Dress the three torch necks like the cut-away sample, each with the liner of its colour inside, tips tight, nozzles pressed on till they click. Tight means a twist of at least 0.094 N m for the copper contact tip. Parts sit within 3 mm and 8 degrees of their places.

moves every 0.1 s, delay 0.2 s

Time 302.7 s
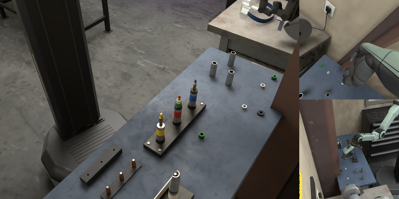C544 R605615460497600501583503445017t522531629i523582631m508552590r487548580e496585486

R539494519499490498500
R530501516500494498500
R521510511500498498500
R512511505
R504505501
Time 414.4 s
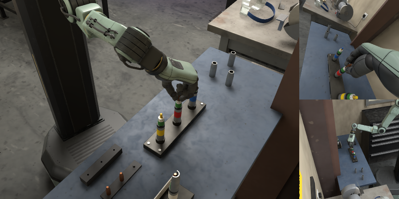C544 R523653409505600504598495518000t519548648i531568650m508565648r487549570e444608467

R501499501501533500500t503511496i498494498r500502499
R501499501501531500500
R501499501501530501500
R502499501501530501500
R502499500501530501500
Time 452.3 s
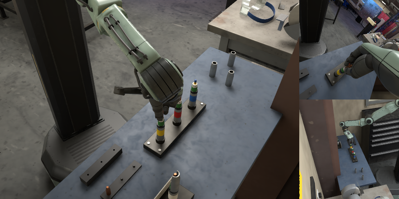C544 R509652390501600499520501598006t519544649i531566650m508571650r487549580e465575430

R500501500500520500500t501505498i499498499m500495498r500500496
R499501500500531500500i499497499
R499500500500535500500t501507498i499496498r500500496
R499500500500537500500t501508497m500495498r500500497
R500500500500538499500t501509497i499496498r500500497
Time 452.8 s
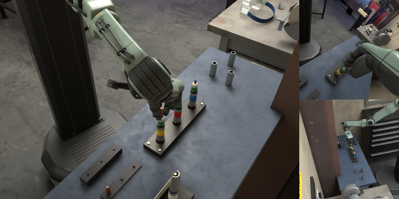C544 R509652390500600499545501589001t520547648i531564650m508570650r487549576e459583434

R500500501500539499500t501509497i499495498m500493497r500501497
R500500501500541499500t501509497r500501497
R500500500500542500500r500501497
R500500500499540500500r500501497
R501500500499538500500r500501497
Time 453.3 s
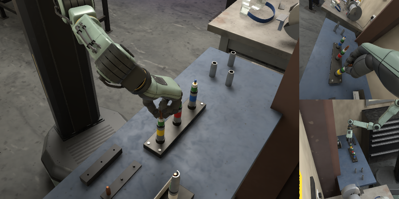C544 R508652390499600500593501536000t520548647i531563649m508569649r487550572e445601452

R501500500499537500500
R501500500500535500500
R500499499500533500500
R500500499499533500500
R500500499499532500500
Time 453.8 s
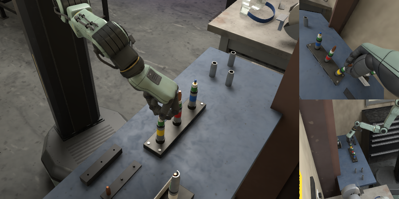C544 R509652391499600501594501465000t520548647i531563649m508569649r487551568e438610471

R500499499499530500500
R500500498499530500500
R500500498500530501500
R500500498500531501500t500511496i498496499r500501499
R500500498500531501500
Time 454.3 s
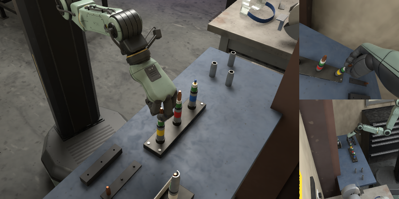C544 R509652392500600500557500418000t520547648i531563649m508568649r487551568e437613481

R499500498500531501500
R499500498500533501500
R499500498500535501500
R498500499501536501500
R498500499501538501500
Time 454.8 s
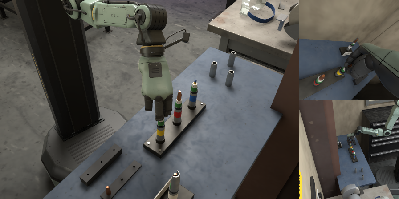C544 R510652392501600500501500400000t520547648i530563649m508568649r487552567e443612480

R499500499501540502500
R498500499501541502500
R498500499501541501500
R498500499502540501500t500509497i499497499m500497499
R498499499502533501500t500503499i500499500m500499500
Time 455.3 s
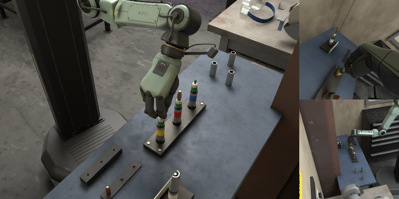C544 R511652391501600499434500425000t520547648i530563649m508568649r487552567e459604471

R498499499502521501500t500499500i500501500m500501500
R498499500501496501500
R498500501501473501500t501500500i500502500m500501500
R498500503501462501500t501500500i500502500m500501500
R498500503501459500500t500498500i500504500m500503500
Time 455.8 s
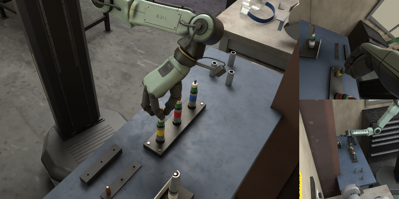C544 R511652390501600500409501458003t519544648i530563649m508569649r487552567e469596462

R497501502500458500500t499498499i500504500m500504499
R497502501500459500500t499498499i500503500m500502500
R498502501500461500500m500499500
R498501501500463500500i500499500
R499501501500464500500i500499500
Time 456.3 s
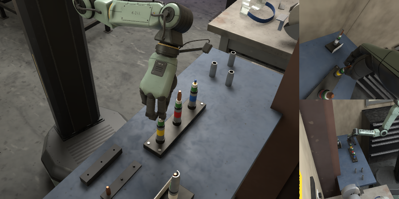C544 R510652391500600501463501407010t520542648i530568649m508573649r487552567e452608475

R499501501500466500500t500501500
R498502501500468500500
R498502501501469500500
R498501500501469499500
R498502500501469499500
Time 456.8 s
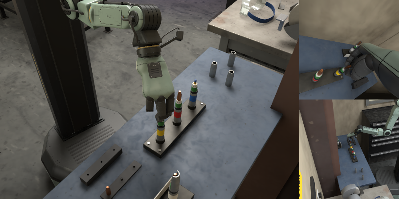C544 R509651391499600500528500404009t520542647i531568650m508571649r487552567e440612481

R498502500501469500500i499498499
R499502500501469500500
R499502500501469500500i499497499
R498501500501469500500i500496499
R498501500501467500500
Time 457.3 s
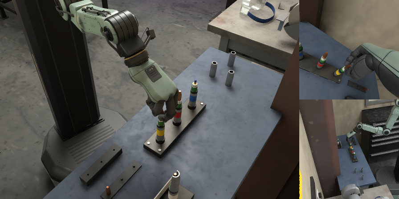C544 R509652391499600500576500436009t520542647i530569650m508571649r487552567e437612477

R499501499501464500500
R499502499501463500500
R499501499502461500500i499496498
R499501499502458500500
R499500499501457500500i498496498
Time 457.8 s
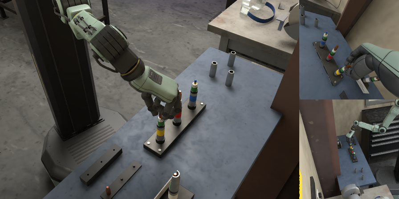C544 R509652390499600498600501494009t520542647i531569650m508571649r487552567e440608464

R499499499501458501500
R500499499501459501500i499496499
R500499499501461501500i499495499
R500499499502463501500
R500499499502464500500t500497501i500499500m500501501r500497509
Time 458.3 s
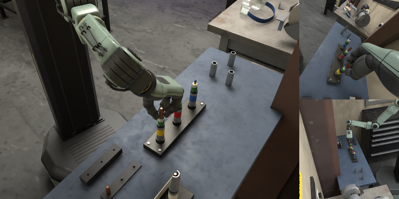C544 R509652390500600498575501566009t520542647i530568649m508571649r487552567e451594443

R500499499501469500500t500501501i501502500m500498501r500497513
R500498500500475501500t500502501m500497501
R500498501501485501500i500501500m500499500
Rt500504500m500501499
Rt500504500i500501500
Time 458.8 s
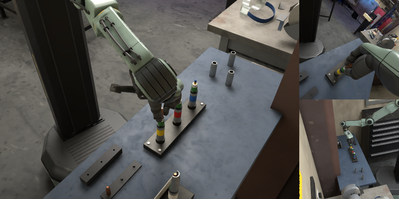C544 R509652389501600498524501597009t520542648i531570650m508570650r487549578e463577431

Rt500504500m500501500
Rt500504500
Rt500501499
R500500501500505500500t500504498i499498500m500497499r500500498
R500500501500518500500t500505498r500500496
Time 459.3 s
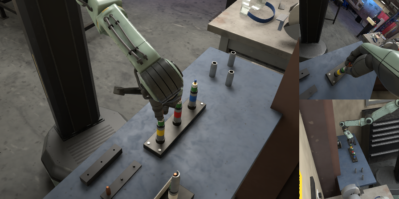C544 R509652389500600499520500598006t520546649i531571650m508572650r487549580e465575430

R499500501500529500500i499497499
R498500501500534500500t500507498r500500496
R499500501500537499500t501508498i500497499m500498499r500500497
R499500501500538499500t502509497i500497499m500497498r500500497
R500500502500540500500t502510497i499496499m500495498r500501497
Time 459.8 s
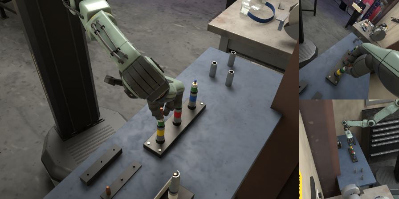C544 R509652390499600499555501583004t519547648i530569649m508570649r487549576e456586437

R500500502499541500500t502511496i499495499m500495498r500501497
R500500502499541499500r500501497
R500500501499540499500t502512496r500501497
R501500501500539500500i499495498r500501497
R501500501499537500500
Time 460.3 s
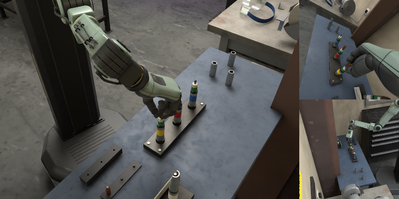C544 R508652390499600500598501522002t519548648i530569650m508569649r487550571e444603456

R501500501499535500500
R501500500499534500500
R501500500499533500500
R501500500499531500500
R502500499499530500500
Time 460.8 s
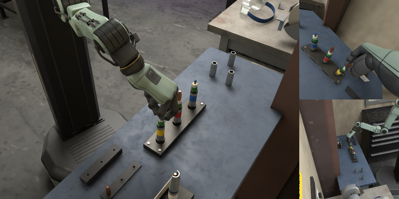C544 R508652391499600501589501454001t519549648i531569649m508569649r487551568e438611473

R502500499499530500500
R501500499499530501500
R501500499500531501500
R501500498500531501500
R501499498500531501500
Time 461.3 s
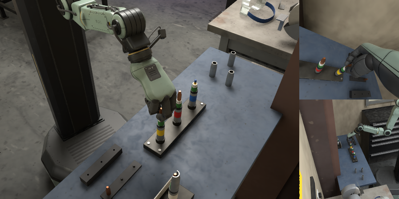C544 R509652392500600501549501413001t519548648i531569649m508568649r487551568e437613481

R501500498500533501500
R501500498500535501500
R500500498500536501500
R500500498500538501500t503513495m500498499r500501500
R500500498500539501500
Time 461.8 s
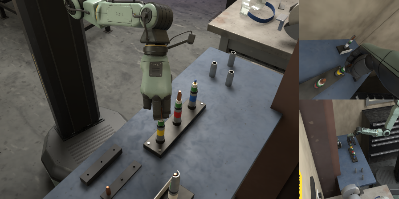C544 R510652392501600501489501401001t519548648i531569649m508568648r487551568e446611479

R500500497501540501500
R499500497501541501500
R499500497501540501500t502510497i499496499m500499500
R499500498501533501500t501504499i500499500
R498499498502523501500t501500500i500501500m500501500
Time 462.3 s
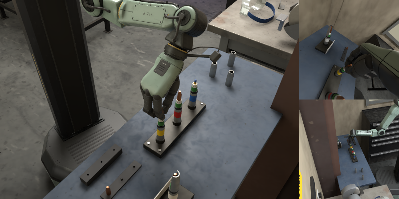C544 R511652391502600500424501435001t519548648i530568649m508568648r487552568e463602468

R498499499502499501500t501500500
R498500499501473501500t501500500i500502500m500501500
R498500501501461500500i500502500m500501500
R497500502500459500500t501499499i500503500m500503500
R497501501500458500500i500502500
